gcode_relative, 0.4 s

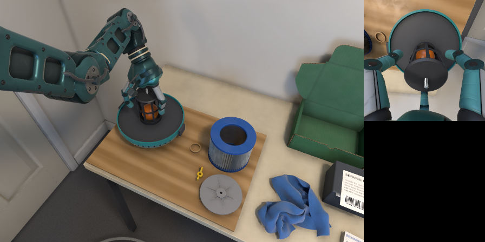R 519 48 154, -1 0 -100, 36 93 0, 101, tips 0 -59 152, 50 29 153, -51 30 153. Base. Camera 51 -294 747, 57 28 -78, 43 -90 -1

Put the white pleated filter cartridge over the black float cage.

G91 G1 X-0.5 Y-19.9 Z20.6 A-0.2 B-0.3 C11.5 S147.8
M100 (thumb) 0.0 -19.2 0.4
M100 (index) 16.7 10.0 0.4
M100 (middle) -15.8 8.6 0.4
